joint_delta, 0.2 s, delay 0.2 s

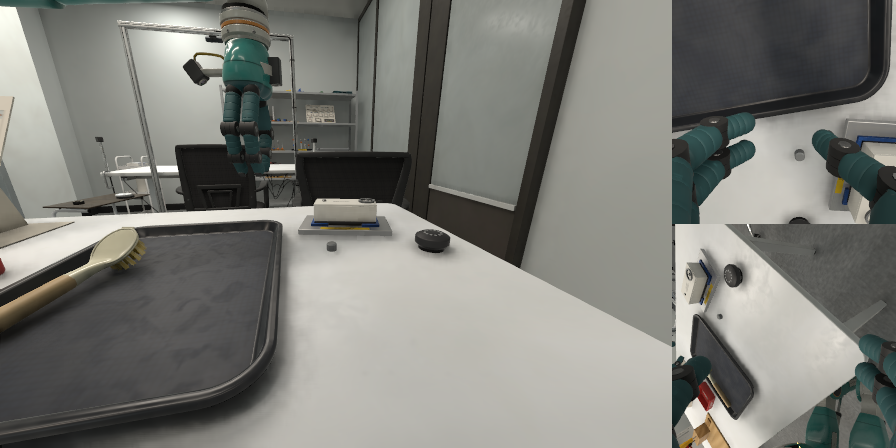R joints 135 115 -98 124 -50 58 -42, 437 -258 962, 23 60 -77, -27 -72 -64, 109, tips 0 -64 145, 12 63 146, -12 62 147. L joints 99 84 -54 111 -80 98 73, 477 283 901, -1 0 -100, 94 34 -1, 42, tips 0 30 146, 12 -29 147, -12 -29 147. Torso joints 355. Base. Head 22 17. Camera 178 35 921, 88 36 -30, 38 -93 0

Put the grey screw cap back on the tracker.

R500500500500501500499499t500500500i500500500m500499500 L503376463425424483524496t500498500i500501500m500501500 B500500500 E501499
